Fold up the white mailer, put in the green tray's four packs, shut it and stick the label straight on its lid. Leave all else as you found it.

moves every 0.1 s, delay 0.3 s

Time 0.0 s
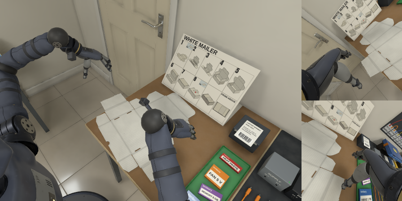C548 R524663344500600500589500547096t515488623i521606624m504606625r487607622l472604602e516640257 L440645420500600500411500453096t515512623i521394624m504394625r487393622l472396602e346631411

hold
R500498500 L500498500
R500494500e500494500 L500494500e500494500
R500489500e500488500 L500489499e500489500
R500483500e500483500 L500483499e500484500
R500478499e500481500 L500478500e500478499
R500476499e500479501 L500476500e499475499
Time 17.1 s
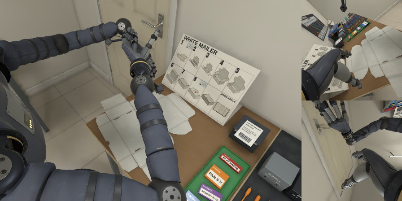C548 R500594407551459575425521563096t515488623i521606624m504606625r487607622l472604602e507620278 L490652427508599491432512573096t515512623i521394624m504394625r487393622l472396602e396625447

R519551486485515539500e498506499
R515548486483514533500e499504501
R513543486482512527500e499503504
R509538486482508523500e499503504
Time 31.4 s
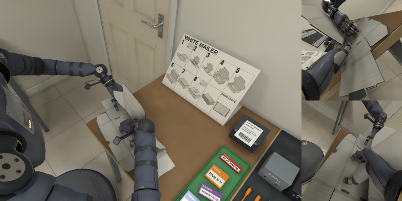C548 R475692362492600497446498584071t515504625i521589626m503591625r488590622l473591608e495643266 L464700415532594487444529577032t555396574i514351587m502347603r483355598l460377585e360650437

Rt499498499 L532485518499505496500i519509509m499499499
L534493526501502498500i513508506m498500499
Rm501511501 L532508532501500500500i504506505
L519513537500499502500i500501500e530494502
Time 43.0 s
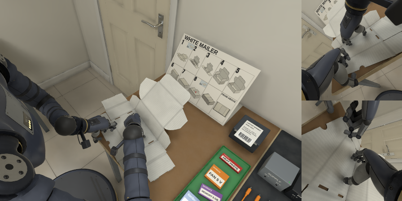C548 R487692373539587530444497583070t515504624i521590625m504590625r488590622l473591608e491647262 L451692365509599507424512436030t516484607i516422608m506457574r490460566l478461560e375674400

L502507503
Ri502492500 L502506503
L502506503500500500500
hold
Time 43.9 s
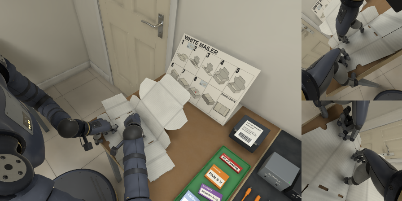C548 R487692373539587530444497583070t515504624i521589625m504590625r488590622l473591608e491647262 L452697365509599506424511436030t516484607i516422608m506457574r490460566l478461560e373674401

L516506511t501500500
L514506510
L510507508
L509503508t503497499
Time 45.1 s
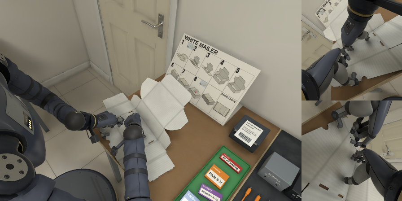C548 R487692373539587530444496583069t515505624i520588626m504590625r488590622l473591608e491647262 L460688370512599509424515436028t518482607i516422608m506457574r490460566l478461560e381673403

L476526506504497497500
Rt511511501 L491523516503496497500
Ri503495501 L506512520503497497500e495496511
Rt511510501 L515495521503496497500e508496509
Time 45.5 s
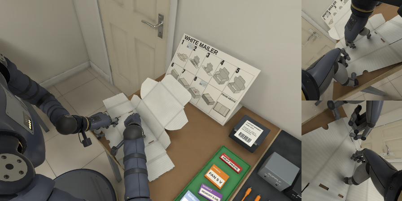C548 R487692373539587530444497583069t515505624i521588625m504590625r488590622l473591608e491647262 L452692371517597515426523436030t516484607i516422608m506457574r490460566l478461560e371673404

L517483523504494497500e514497505
Rt511507500 L522476522502494498500t501496499e520497503
Rt511506500i504497500 L529475522500496499500
L536481522498498501500t505493497
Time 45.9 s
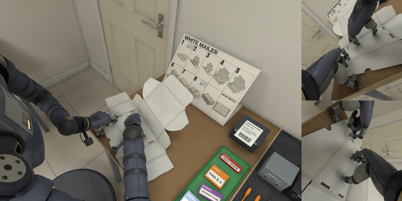C548 R487692373539587530444496583066t514508625i520587626m504590625r488590622l473591608e491647262 L453693377520596519430527434034t514488608i516422608m506457574r490460566l478461560e370672407

Rt511504500i505499500 L537493521497500504500t503497498
Ri504500500 L533505521496500504500t501500500
Rt511502500 L528516520496500503500t500502501e513495506
Rt511501500i504500500 L513510512497503503500t499502501i499499501
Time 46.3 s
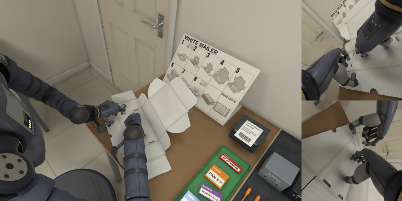C548 R488692374539587530444496583065t514509625i521587626m504590625r488590622l473591608e491647262 L467685387517597518433525431028t516483606i516422608m506457574r490460566l478461560e381670409

Rt511501500i504501500 L490490499497509503500
Rt511500500 L477477493497514503500t499503504i499497504
Rt511499500i504502500 L478479497497517503500
Rt511498500 L485485504498518504500t500504506i500496507
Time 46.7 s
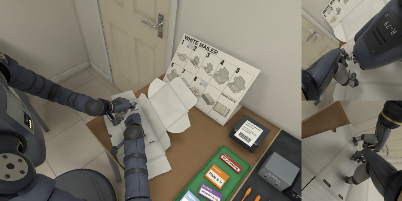C548 R488692374539587530444496583065t514508625i521587625m504590625r488590622l473591608e491647262 L471686391513598513428518434031t516485607i516421608m506457574r490460566l478461560e383668412

Ri505503500 L490489507498518504500t500503504i500497505
Rt511498500 L491491508498519504500t500505507i500495508e485482528
Rt511497500i505504501 L491491509498519503500i500497505e483479529
Ri505505501 L490491510498519503500t500504506i500495507
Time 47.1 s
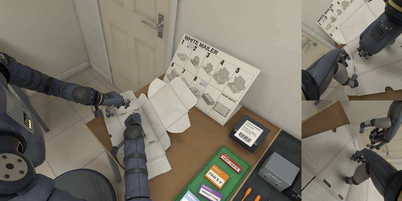C548 R487692374539587530444496583066t514508624i521586625m504590625r488590622l473591608e491647262 L464679390511599508414514451037t515489613i515417615m506457574r490460566l478461560e378665419

L488493510498518503500t500504506i500497505
Rt511496500i505506500 L485494510499518503500t499505505i500495504
Ri505507500 L482496511499519502500t500504503
Rt512496500 L480497512499519502500t501505501i500496500
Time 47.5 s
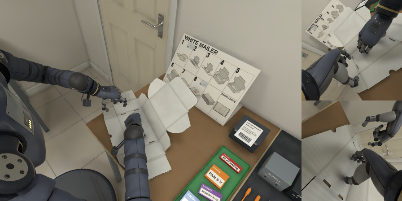C548 R487692374538587531444495583066t514507624i521586626m504590625r488590622l473591608e491647261 L459675394507600502402508479047t515495621i515410624m506457574r490460566l478461560e369655433

Ri505508499 L477498512500519502500t501505500i500497500
Ri505509499 L476498512500519502500t500506500i500495500
L476498512500519502500
Ri504508499 L477498513500518502500t499505500i500495500
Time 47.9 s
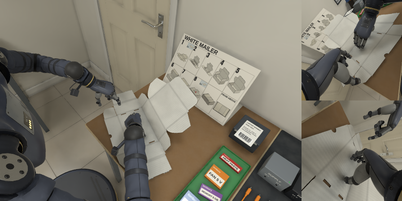C548 R487692374538587531444495583066t514507624i521586626m504590625r488590622l473591608e491647261 L450673399505600500400505507055t516501624i515405625m506457574r490460566l478461560e357643442

Rt512495500 L477498513500518502500
L476499513499519502500t500505499i500495499
L476499512499519502500
L479499511500517502500t500504499i500497499
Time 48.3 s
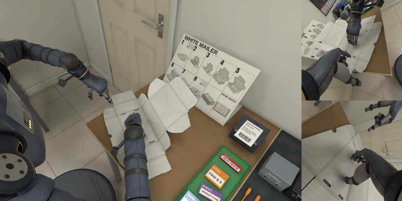C548 R487692374538587531444495583068t513507624i522590625m504590625r488590622l473591608e491647261 L439672404502600500406502534065t515507624i515399625m506457574r490460566l478461560e344628448

Ri503506500 L483499508500514501500
Rt513495500i503505500 L489499506500509501500
hold
Ri503505500
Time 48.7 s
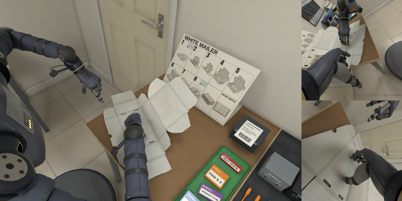C548 R487692374538587531444496583068t513507624i522590625m504590625r488590622l473591608e491647262 L430672408501600500417500556071t515512623i515395624m506457574r490460566l478461560e337617449

hold
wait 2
Rt514495500i503505500
L500501500
hold
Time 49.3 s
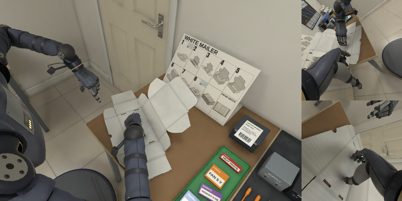C548 R487692374538587531444495582068t513507624i521590625m504590625r488590622l473591608e491647262 L429671409500600500419500559071t515512623i515395624m506457574r490460566l478461560e336615449

Rt514494500i502505500
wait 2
R500505497497502502500 L509504497500496500500t500499501i500501501
R501498498497504502500i503505500 L517508493499491500500t500490503i500510503m500500498r500500498l501500499
R506496502498509501500t513495500i502502500 L524512489499486499500t500497501i500503501m500499500r500500499l501500500
R510498504499514500500t508498500i498496500 L528514486500482499500t500491501i500508501m500500501r500499500
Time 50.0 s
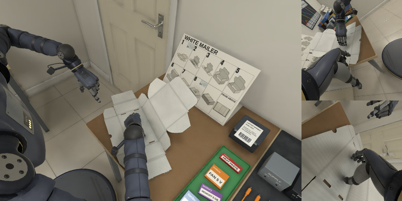C548 R487692374538587531444496583069t514506624i521590626m504590625r488590622l473591608e491647262 L429672409500600500419500558071t515512623i515395624m506457574r490460566l478461560e337617449

R508505504499512500500 L529514484500481498500t500490500i500509500m500500501r500500501
R505511503500508500500i498496500 L528514483500480498500t500490499
R504518501500504500500t499501501 L524512483500480499500t500492495i500503498
R504522499t498504501 L521510482500480499500t500492489i500506490
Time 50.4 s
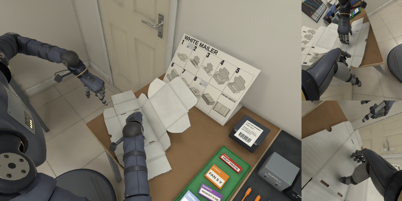C548 R489691374541588524454498589076t526501624i523593626m504590625r488590622l473591608e490649263 L437676404501600499409501542062t515506625i515402626m506456574r490460565l479461559e343627448

R506522497t497507501 L518508481501480499500t501490483i500510484
R508521497t496509501 L516507480501480499500t502490491i501510491
Rt496511501 L514506479500480500500t500489499i501512496m500500497r500500498l500500498
Rt497512501 L511505479500480500500t500499498i501501496m500500499r499500500l500501500
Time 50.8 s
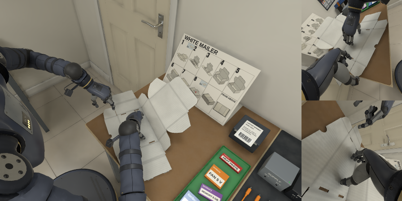C548 R489692375543588519461499592079t521496624i520589625m504590625r488590622l473591608e487652266 L448681396504600499401504511039t515490618i515416621m506456574r490460566l479461560e355647439

Rt499513501 L510505480501481499500t500495497i501505497m500500499r500500499l500500499
Rt502513501i502497501 L508506480501481498500t501489494i502510496m500500497r500500497l500500498
Rt503513501i503497501 L507507479501481498500t499504501i499497500m500500501r500500501l500500501e519524466
Rt505512501i503496501 L505507479502482497500t500507498i499493497m500500502
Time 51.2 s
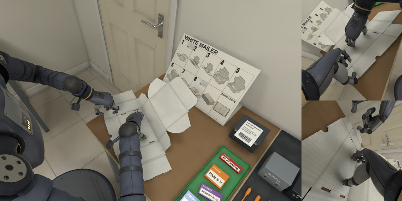C548 R489692375543588522460497592077t513499624i519591625m504590625r488590622l473591608e487652265 L452683386505600500402505482025t516481610i516425611m506456573r490460565l479461559e364661426

Rt506512501 L504506482502485497500t500510499r500500502l500500502
Rt507512501i503495501 L503506486501489497500
Rt507513500i503494501 L503504493501494499500
Rt508513500
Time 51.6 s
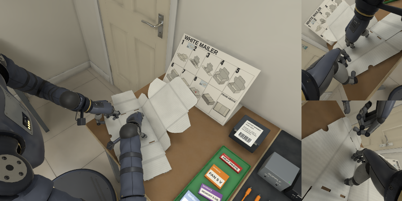C548 R489692375542588523460496591074t511502624i520592625m504590625r488590622l473591608e487652264 L453685377509600504411510456027t516482608i516424609m506456574r490460566l479461560e370670412

Ri503493501
Rt509512500i503493501 L502502503500500500500
Rt510512501i503492501
hold
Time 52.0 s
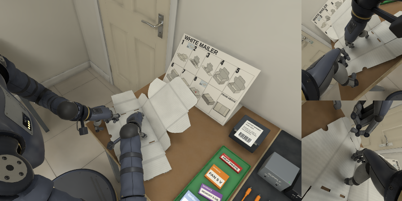C548 R490692375542587523460495591072t512504624i521592625m504590625r488590622l473591608e487652264 L454686374510599506414512450030t516485607i516422607m506456574r490460566l478461560e372672408

Rt511511501i502491501
hold
Rt511511500i502490501 L504502503
Rt512511500
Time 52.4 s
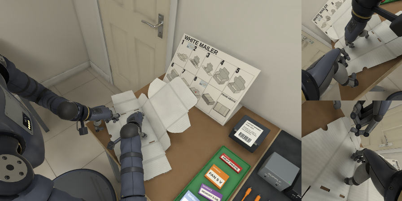C548 R490692375543587523459495591071t512505624i521591625m504590625r488590622l473591608e487652264 L453686374511599506415512450030t516485607i516422607m506456574r490460566l478461560e371672408

L504502503
Rt512511500i501490501
Rt513512500i501489501
R504519498
Ri501489501 L501506502
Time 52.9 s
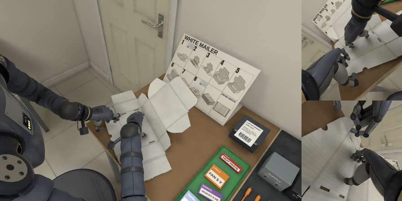C548 R490692375543587524459495591071t513504624i522591625m504590625r488590622l473591608e487651264 L454686374511599506415512450030t516485607i516422607m506456574r490460566l478461560e371672408

Ri501488501 L500516502499500500500
L500522503
Rt514512501 L502521503
Ri501488501 L503518502
Ri501487501 L504517502
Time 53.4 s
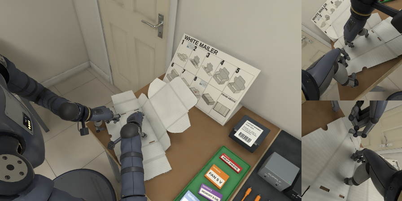C548 R490692375542587524459495591071t513504624i522591625m504590625r488590622l473591608e487651264 L454690374511599506415512450030t516485607i516422607m506456574r490460566l478461560e368672409

L504514502
hold
Rt514512500 L506508504e502498503
R505519498496502501500i500487500 L511507507e505498504
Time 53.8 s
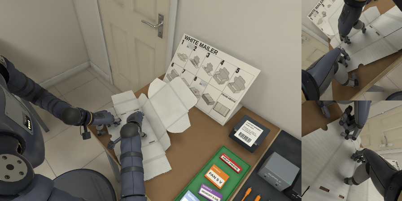C548 R490692375543587524459495591071t513504625i521590626m504590625r488590622l473591608e487651264 L454696375511599506415512450030t516485607i516422607m506456574r490460566l478461560e366672409

L515507509t501500500e507499503
Ri500486500 L518507509
Rt515511500i501487500 L516507509
R505519497 L513508507
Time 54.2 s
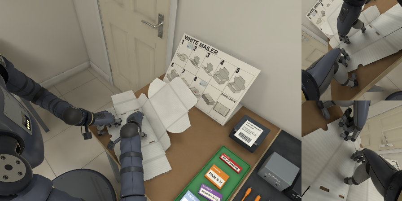C548 R490692375543587523459496591070t513505625i521590626m504590625r488590622l473591608e487651265 L456696375510599505414512450031t515485607i516422607m506456574r490460566l478461560e368671409

L511506507t502496499
L510501507t503495499
Ri502487500 L510495507t503494499
Rt515510500 L511489506t503493498
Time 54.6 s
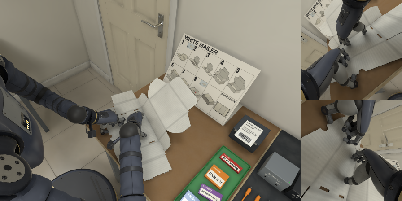C548 R490692375544587523459496591070t513505625i520589625m504590625r488590622l473591608e487652265 L458696376510599505414511450034t514488608i516422607m506456574r490460566l478461560e371671409

L511485504t503492497
L513483505500499498500
R503519497i503488500 L514486506500499497500t504491496
Ri503489500
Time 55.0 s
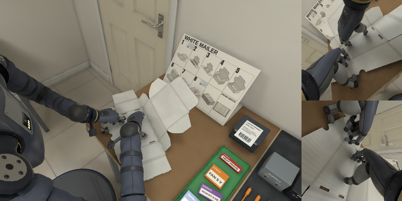C548 R490692376544587522460497592069t514505625i520588625m504590625r488590622l473591608e487652265 L459694377510599505414511450035t514489609i516422607m506456574r490460566l478461560e371671410

Rt515509499 L510498505t504491495
hold
Rt515509500i504489501 Lt504493496
hold
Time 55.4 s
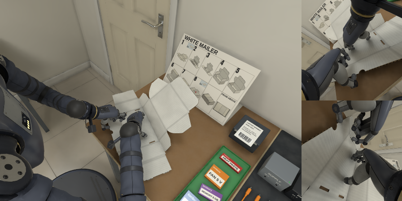C548 R490692376544587522460497592069t514505625i520588625m504590625r488590622l473591608e487652265 L460688377512599505414513450031t515486608i516422607m506456574r490460566l478461560e374671410

Ri504490501
Lt504496498
Lt504497498
L511503505
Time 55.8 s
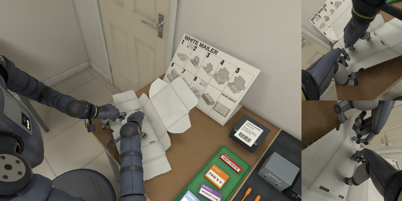C548 R490692376544587523460496592069t514505624i521588626m504590625r488590622l473591608e487652265 L460688377512599505414513450028t516482606i516422607m506456574r490460566l478461560e374671410

R503519497496500504500i504491500 L515498508501500498500t504498498
R503519497495500507500t514508500 L517492510502500496500t504498499e508496507
R503519497494500508500 L504501508503500496500t504498499
R503518497494500508500e505495503 L485516504504499497500t502499499
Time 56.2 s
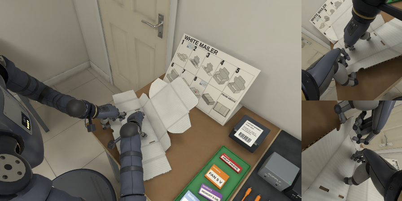C548 R490692376543587523460496592069t514505624i521588626m504590625r488590622l473591608e488651265 L461687378513599505414514451028t516483606i516422607m506456574r490460566l478461560e374670410

R503519497494500508500i503492500 L480528507504497497500
R503519497495500508500 L487530513503496496500
L502520517503496496500t497501500
L515506519503496496500t496501500
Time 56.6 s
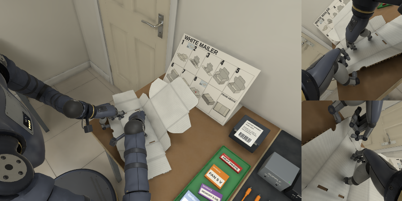C548 R491692376535592518460497592069t516505624i522588625m504590625r488590622l473591608e491649267 L457690380518598510415521451028t520482606i516422607m506456574r490460566l478461560e367670413

Rt512507501i501493501 L521490518503495496500t497502500e512499504
R501519495498500502500 L519478516502494496500t498502500e518499503
L523474515501496499500t499502500
Rt512506500 L530477515499498502500t498501500
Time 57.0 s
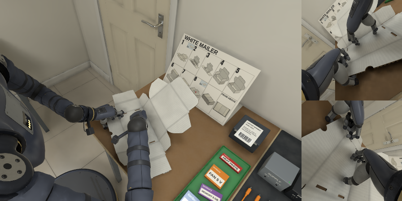C548 R491692376532593517461497592069t516505624i523588625m504590625r488590622l473591608e491648268 L460693387523596516420528447029t517483607i516422607m506456574r490460566l478461560e365669414

Ri501493500 L537486516498500503500
Rt511505500 L539497517497500504500t498498499
L537509517496500505500
Rt511505500i501494500 L531517514496501504500t500497499i500499501e520495502
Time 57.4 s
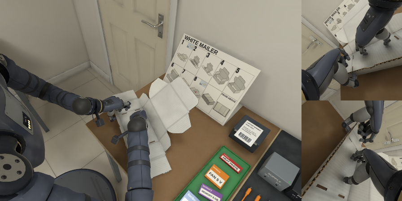C548 R491692376532593517460497592068t515506625i522588626m504590625r488590622l473591608e491648268 L471685392522596516422527444033t516487608i516422607m506456574r490460566l478461560e376668414

Rt511505500 L509505507497505504500e504493510
Rt511504500 L488488502498511504500t501498503i499497505e490491518
Ri501494501 L482482503499515504500t500499503i499498504e483488524
Rt511504501 L483483505499518504500t500501504i499497504
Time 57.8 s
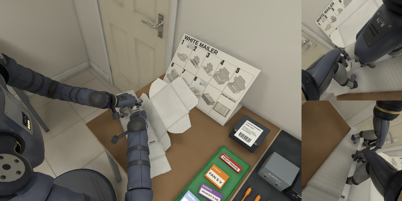C548 R491692376533593517460497592068t514506624i521589625m504590625r488590622l473591608e491648268 L479686396516598510418519445033t514487608i516421608m506456574r490460566l478461560e384666416

Rt511504501 L488487508498519504500t500502506i500497504
L492490510498519504500t500503505i500497504
L493492511499519504500t498504508i500496507
Ri502496500 L492493511499519504500t498502505i500498504
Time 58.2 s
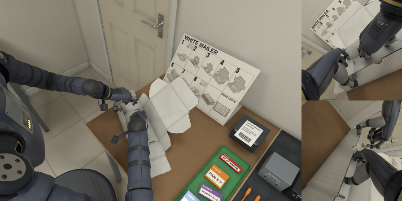C548 R491692376532593517460497592068t514506624i521588626m504590625r488590622l473591608e491648268 L472679397513599505407514466037t515488613i515417614m506456574r490460566l478461560e377660426

L491494512499519504500t500502507i501496507
Rt511503500 L490494513499519503500t501499504i500498504
L488495514499519503500t501504503i500495504
R502519496 L485496514499519503500t501504501i500498502
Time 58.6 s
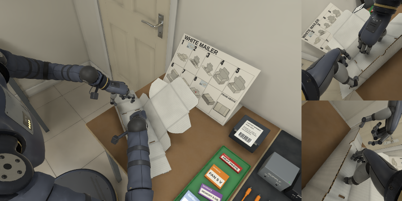C548 R491692376532593517460497592068t515506625i521588625m504590625r488590622l473591608e491648268 L468675402508600502401509493043t513493621i515412621m506456574r490460566l478461560e371651436

Ri502497501 L482498516500519502500t502509501i500494501
Rt511503501 L480499517500519502500t502504501i500499501
L480499517500519502500t500508500i500494500
Ri502498500 L480499517500519502500t499501500i500499500
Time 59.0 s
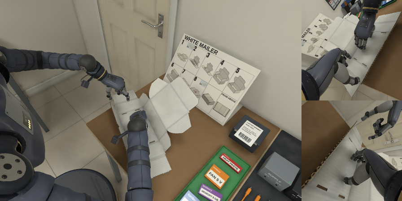C548 R491692376532593517460497592069t515505624i521588625m504590625r488590622l473591608e491648268 L461673407505600500402505521051t515498624i515407625m506456574r490460566l478461560e363641444

L480499517500519502500t499507500i500494500
L480499517500519502500t499504500i500497500
L480499517500519502500t500507499i500494499
L481499516500518503500
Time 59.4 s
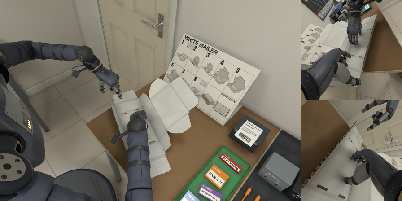C548 R491692376532593517461497592068t515506625i521588625m504590625r488590622l473591608e491648268 L451672414503600499412503547060t515504625i515402625m506456574r490460566l478461560e354632448

Rt511502500i502499501 L484499513500516502500t500504499i500494498
L488500511500512501500t500503499
L494501507500507501500
hold
